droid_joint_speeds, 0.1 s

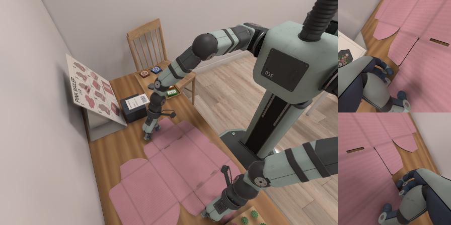R joints 107 -7 -26 75 -31 -1 1, 613 -228 801, -13 -3 -99, 96 25 -13, 25, tips 13 13 91, 13 66 91, 5 37 62, -9 34 55. L joints 108 21 32 84 25 4 -28, 594 189 800, -13 1 -99, -99 8 13, 25, tips 13 -13 90, 13 -65 91, 5 -37 63, -8 -34 56. Torso joints 705. Base. Camera 772 237 1528, -32 -57 -76, -83 55 -6

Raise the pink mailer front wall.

[0.20, -0.14, -0.11, 0.67, -0.10, 0.37, -0.07, 0.69, 0.000, 0.000, 0.000, 0.000, 0.000, 0.000, 0.000, 0.000, 0.000, 0.000, 0.000, 0.000, 0.10, 0.07, -0.03, 0.30, -0.03, 0.10, -0.05, 0.69, 0.000, 0.000, 0.000, 0.000, 0.000, 0.000, 0.000, 0.000, 0.000, 0.000, 0.000, 0.000, -0.002, 0.000, 0.000, 0.00]
